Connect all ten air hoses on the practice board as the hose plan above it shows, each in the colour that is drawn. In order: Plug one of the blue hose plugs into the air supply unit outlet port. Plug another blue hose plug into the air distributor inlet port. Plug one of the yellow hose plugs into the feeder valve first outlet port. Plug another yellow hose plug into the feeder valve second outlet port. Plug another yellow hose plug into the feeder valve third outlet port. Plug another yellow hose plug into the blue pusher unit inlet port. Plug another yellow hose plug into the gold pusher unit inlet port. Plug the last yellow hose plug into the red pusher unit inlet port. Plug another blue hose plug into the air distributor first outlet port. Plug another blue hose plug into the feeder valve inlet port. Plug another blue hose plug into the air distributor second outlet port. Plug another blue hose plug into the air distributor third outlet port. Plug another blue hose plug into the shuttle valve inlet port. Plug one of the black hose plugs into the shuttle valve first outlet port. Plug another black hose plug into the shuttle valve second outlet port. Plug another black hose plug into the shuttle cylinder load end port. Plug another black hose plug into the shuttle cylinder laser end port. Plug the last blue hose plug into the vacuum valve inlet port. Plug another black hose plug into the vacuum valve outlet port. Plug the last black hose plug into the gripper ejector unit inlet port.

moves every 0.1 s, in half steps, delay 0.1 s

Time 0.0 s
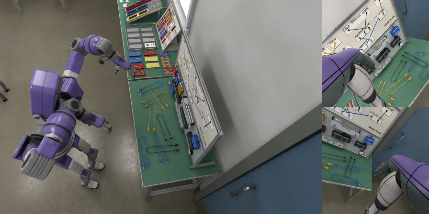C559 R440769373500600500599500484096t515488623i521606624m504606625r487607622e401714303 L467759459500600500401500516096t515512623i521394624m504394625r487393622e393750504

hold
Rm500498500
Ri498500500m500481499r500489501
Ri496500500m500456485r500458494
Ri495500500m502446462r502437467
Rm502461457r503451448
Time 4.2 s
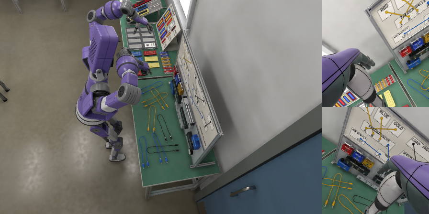C559 R494769471500600500598500519072t515488623i515606624m506544574r490540566e482714392 L490759561500600500402500481096t515512623i521394624m504394625r487393622e405750577

Li496500500m500543488r500533498
Li495500500m501558464r502561474
Lm502542455r502553453
Li498500500m502518467r504527452
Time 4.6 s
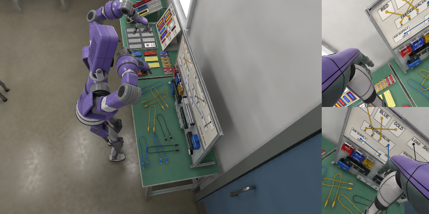C559 R494769471500600500598500519072t515488623i515606624m506544574r490540566e482714392 L490759561500600500402500481076t515512623i517395624m505448600r487446607e405750577

Lm501504487r501506475
Lm500501493
Lr500500495
L499508499499502501500t500499500i500501500m500500497
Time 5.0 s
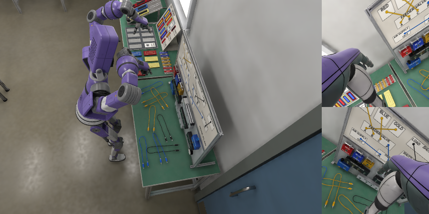C559 R494769471500600500598500519072t515488623i515606624m506544574r490540566e482714392 L490759561500600500402500481072t515512623i515394624m506456576r490460570e405750577

L497524494496508502500t500492502i500508502m500500498
L497548489492516503500t500499500i500501500m500500499
L499572480486522506500t500496501i500504501
L502584474483526506500t500489502i500512502m500500499r500500498
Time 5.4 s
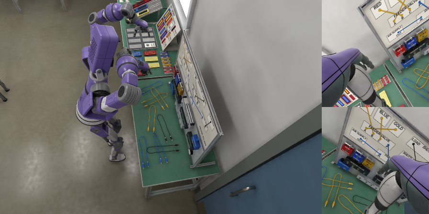C559 R494769471500600500598500519072t515488623i515606624m506544574r490540566e482714392 L489769558497600494400497492066t515508624i515399625m506456574r490460566e407760580

L502586472483528506500t500496501i500504501m500500501r501500500
L499586472483528509500t500497500i500503500r500500501
L496586475483528509500t500500499r500500501
L496590475483528506500t500498499i500502499
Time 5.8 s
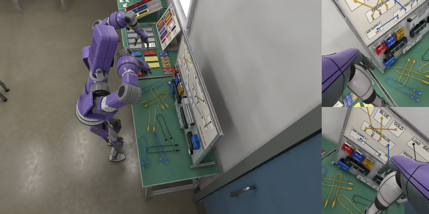C559 R494769471500600500598500519072t515488623i515606624m506544574r490540566e482714392 L489786553490598484401492511056t515502625i515406626m506456574r490460566e410774582

L500592473483528506500t500497499i500503499e507574493
L500594470483528509500t500496500i500504500
L496592472483528509500t500494500i500505500
L496588475483526506500t500494500i500506500
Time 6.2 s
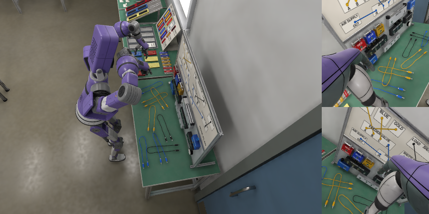C559 R494769471500600500598500519072t515488623i515606624m506544574r490540566e482714392 L488808545479594474407489536049t515497624i515411625m506456575r490460566e412794580

L496592475483526506500t500495500
L496592475483528506500t500495500i500506500
L499588475483528506500t500495500
L502586474485526508500t500496500i500505500
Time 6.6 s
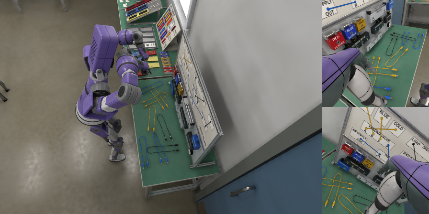C559 R494769471500600500598500519072t515488623i515606624m506544574r490540566e482714392 L487828540468589467417491555038t515490624i516418625m506456575r490460566e414804577

L500592473485528508500t500496500i500504500
L500590473485526505500t500496500i500505500
L500590467485526505500t500496500i500505500
L501592466485528508500t500492500i500505500
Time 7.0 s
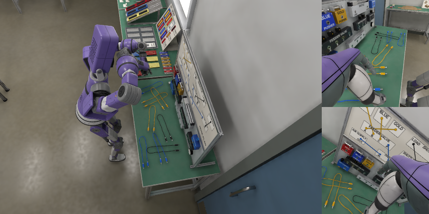C559 R494769471500600500598500519072t515488623i515606624m506544574r490540566e482714392 L487848533457583464431495572031t515486624i516424625m506456575r490460566e420816571

L500590470485528508500t500496500i500505500
L501578479486524506500t500496500i500504500
L502554486492516503500t500496500i500504500
L503528494496510502500i499504500
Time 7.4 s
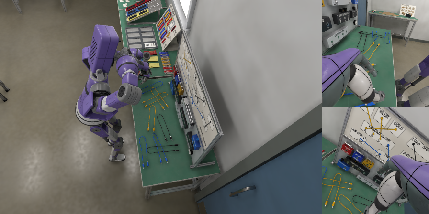C559 R495769471500600500598500519072t515488623i515606624m506544574r490540566e482714392 L487863528447577464444499583023t515481624i516428625m506456575r490460566e427824565

L500512497t499496500
Lt500497499i500504499
Lt501488497i502512497m500500497r500500498
Lt500499500i500501500m501500500r499500500
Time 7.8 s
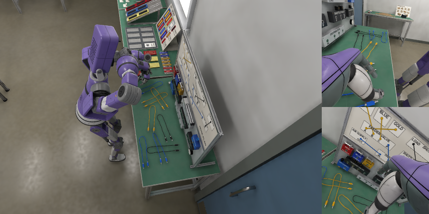C559 R494769471500600500598500519072t515488623i515606624m506544574r490540566e482714392 L487866528445576465447500585016t515475624i515433625m506456574r490460566e430826563

L500506503t500496500i500503500m500500499r500500499
L503520506t500505501i499496501m500500501r500500501
L505538507t500497500i500503500m500500499r500500499
L506556511t499502501i499497501m500500501r500500501
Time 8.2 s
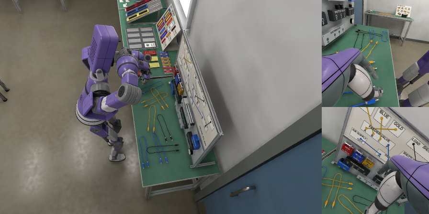C559 R494769471500600500598500519072t515488623i515606624m506544574r490540566e482714392 L487870529445576465446500584012t515473624i516436625m506457573r490460565e431827561

L508568512501500499500
L506570511
L506562508t500499500
L507546504t500499500
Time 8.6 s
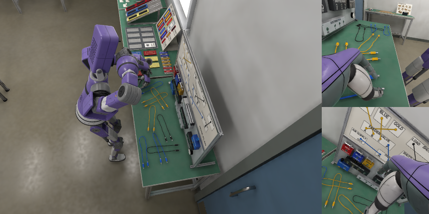C559 R494769471500600500598500519072t515488623i515606624m506544574r490540566e482714392 L488885531446576465446500584013t515473624i515433626m506457574r490460566e435830557

L506524500
L501510499
hold
hold
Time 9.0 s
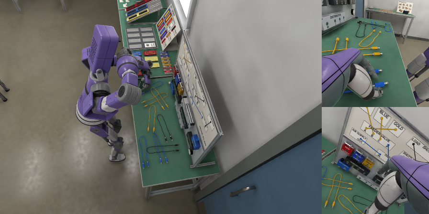C559 R494769471500600500598500519072t515488623i515606624m506544574r490540566e482714392 L489888531446577465446500584013t515473624i515433626m506457574r490460566e437831556

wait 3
L500502497
L500504494
L500506492
L498506493
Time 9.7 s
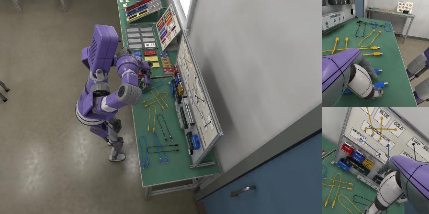C559 R494769471500600500598500519072t515488623i515606624m506544574r490540566e482714392 L489888530446577466446500584013t515473624i515433626m506457574r490460566e437832555

L500508494
L500508497
L500508497
L499508499
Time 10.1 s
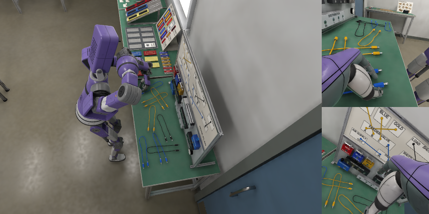C559 R494769471500600500598500519072t515488623i515606624m506544574r490540566e482714392 L489890529446577466446500584013t515473624i515433626m506457574r490460566e437832555

L500508500
L501508499
hold
L500500500
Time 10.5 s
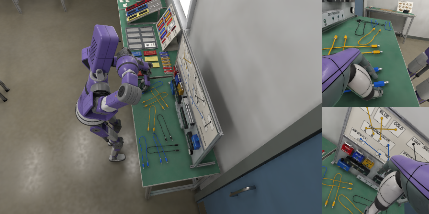C559 R494769471500600500598500519072t515488623i515606624m506544574r490540566e482714392 L489891529446577466446500584013t515473625i515433626m506457574r490460566e437832554

hold
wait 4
L497500503t500498500i500502500
Lt500495499i500505499
L499500501t501487496i502514496m500500498r500500498
